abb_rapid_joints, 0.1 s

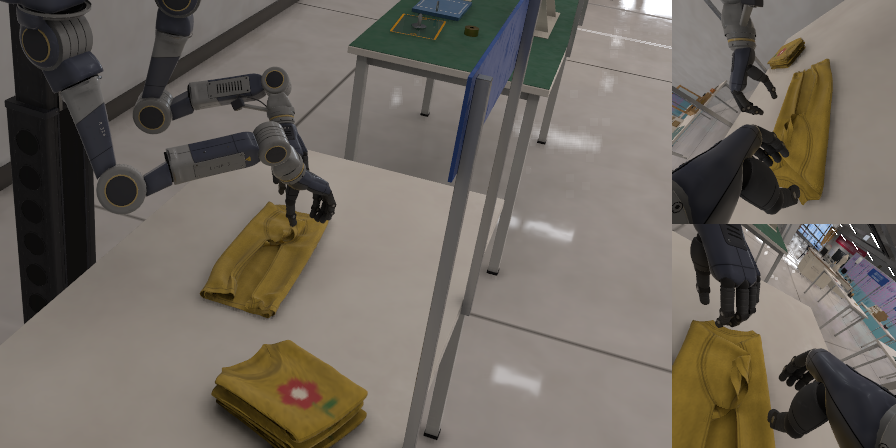R joints 4 34 -44 77 38 -68 -25, 495 67 95, 2 0 -100, 44 90 1, 42, tips 15 18 124, 21 75 125, 4 76 125, -13 76 122, -27 78 109. L joints 24 -7 1 111 39 -89 -66, 369 205 78, 5 -6 -100, -70 71 -8, 42, tips 15 -19 124, 21 -75 125, 4 -76 125, -13 -76 122, -27 -78 109. Torso joints 655. Base. Camera 1128 -1479 1051, -29 81 -50, 91 40 11
T_ROB_R: MoveAbsJ [3.9,34.5,-44.1,77.4,38.2,-67.6,-25.2], vmax, fine, tool0;
T_ROB_R: g_MoveTo 42.5;
T_ROB_R: Set_thumb [15.2,18.0,124.4];
T_ROB_R: Set_index [20.9,75.4,125.5];
T_ROB_R: Set_middle [4.0,75.6,125.2];
T_ROB_R: Set_ring [-12.5,76.2,121.7];
T_ROB_R: Set_little [-27.5,78.3,108.9];
T_ROB_L: MoveAbsJ [23.8,-6.5,1.3,111.5,39.0,-89.3,-65.5], vmax, fine, tool0;
T_ROB_L: g_MoveTo 41.8;
T_ROB_L: Set_thumb [14.9,-18.6,124.3];
T_ROB_L: Set_index [20.8,-75.3,125.4];
T_ROB_L: Set_middle [3.7,-75.5,125.3];
T_ROB_L: Set_ring [-12.8,-76.2,121.6];
T_ROB_L: Set_little [-27.5,-77.8,109.1];
Set_torso [654.8];
Set_base [0.0,0.0,0.0];

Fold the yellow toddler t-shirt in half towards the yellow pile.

T_ROB_R: MoveAbsJ [-1.6,39.2,-44.3,71.1,42.9,-66.9,-28.6], vmax, fine, tool0;
T_ROB_R: g_MoveTo 42.4;
T_ROB_R: Set_thumb [15.1,18.3,124.4];
T_ROB_R: Set_index [20.9,75.3,125.5];
T_ROB_R: Set_middle [4.0,75.5,125.2];
T_ROB_R: Set_ring [-12.5,76.0,121.7];
T_ROB_R: Set_little [-27.4,78.2,108.9];
T_ROB_L: MoveAbsJ [24.0,-4.4,2.4,109.2,40.6,-94.4,-71.2], vmax, fine, tool0;
T_ROB_L: g_MoveTo 42.0;
T_ROB_L: Set_thumb [15.0,-18.5,124.3];
T_ROB_L: Set_index [20.8,-75.4,125.4];
T_ROB_L: Set_ring [-12.8,-76.1,121.6];
T_ROB_L: Set_little [-27.9,-77.9,109.2];
Set_base [0.1,0.0,0.0];
